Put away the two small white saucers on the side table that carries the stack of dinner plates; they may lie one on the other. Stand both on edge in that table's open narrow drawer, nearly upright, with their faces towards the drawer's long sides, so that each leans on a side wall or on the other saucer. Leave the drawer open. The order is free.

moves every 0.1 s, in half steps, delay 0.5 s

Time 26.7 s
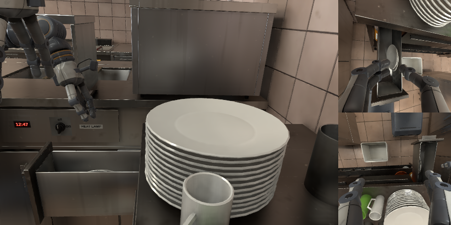C522 R447522339501600500493500600126t500425646i512574647m488574647e424472339 L447564402540587472502469405019t500518645i512483646m488483646e397513421

hold
hold
hold
hold
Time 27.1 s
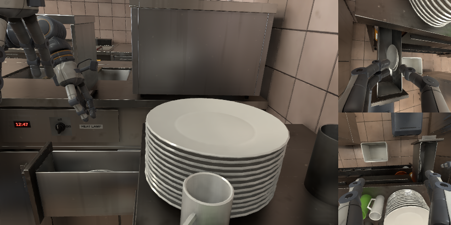C522 R447522339501600500493500600126t500425646i512574647m488574647e424472339 L447564402540587472502469405019t500518645i512483646m488483646e397513421

done
